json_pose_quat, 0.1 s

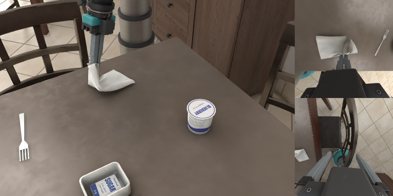R 400 20 1015, 0 0 -100, 0 -100 0, 80. L 281 364 842, 27 11 -96, 88 36 29, 2. Camera 433 1040 1338, -30 -66 -68, -90 44 -2
{"right": {"position": [0.400, 0.020, 1.015], "rotation": [0.000, -1.000, 0.000, 0.001], "gripper": 0.080}, "left": {"position": [0.281, 0.364, 0.842], "rotation": [0.084, 0.551, 0.821, 0.122], "gripper": 0.002}}

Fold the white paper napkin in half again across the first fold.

{"right": {"rotation": [0.000, -1.000, 0.000, 0.000]}, "left": {"position": [0.258, 0.353, 0.835], "rotation": [0.130, 0.542, 0.808, 0.189], "gripper": 0.004}}
